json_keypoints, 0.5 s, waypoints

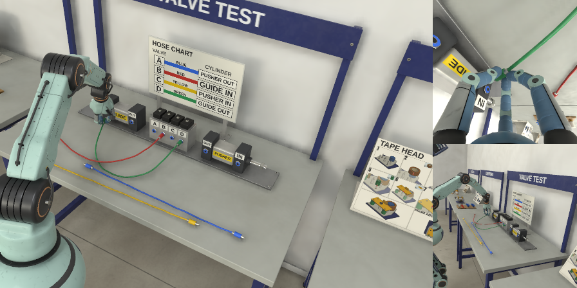R 597 284 82, 22 21 -95, -62 78 3, 8, tips 0 -15 148, 5 9 146, -8 7 147. Base. Camera -435 -690 1032, 74 30 -60, 45 -89 11
{"arm": {"points": [571.1, 259.1, 196.2, 606.0, 273.1, 81.4, 588.6, 294.9, 82.2], "thumb": [0.0, -14.7, 148.5], "index": [5.1, 8.6, 145.9], "middle": [-8.2, 7.4, 146.7]}, "base": [0.0, 0.0, 0.000]}

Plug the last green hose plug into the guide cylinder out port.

{"arm": {"points": [575.0, 206.0, 192.2, 611.6, 211.2, 77.3, 600.4, 235.4, 77.9], "thumb": [0.0, 12.0, 132.7], "index": [-3.5, -11.2, 136.1], "middle": [2.0, -10.3, 136.6]}, "base": [0.2, 0.2, 0.000]}
